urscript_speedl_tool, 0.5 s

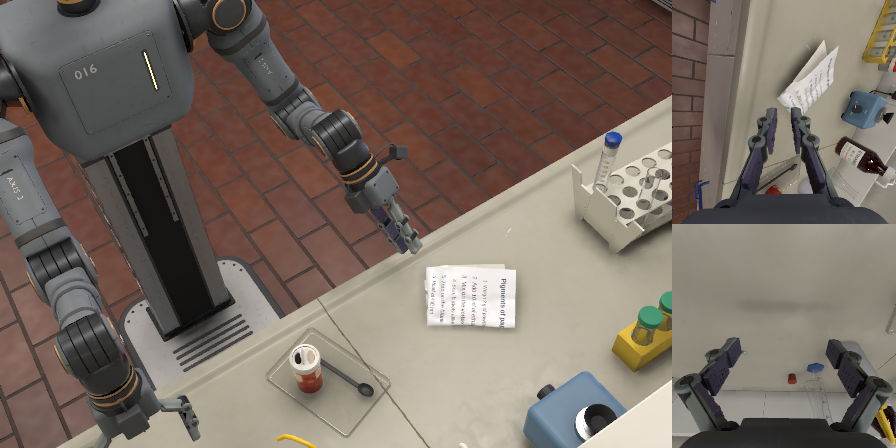R -332 1012 418, 14 96 -23, 85 0 53, 106. L 36 1055 806, 46 81 -36, 64 -59 -49, 19. Camera 2029, -6 78 63, 100 8 0

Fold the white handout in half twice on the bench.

speedl(in_tool([0.000, -0.001, 0.000, 0.00, 0.00, 0.00]), a=5) # right
rq_move(0) # right
speedl(in_tool([0.023, 0.030, 0.024, 0.31, 0.00, -0.45]), a=5) # left
rq_move(138) # left
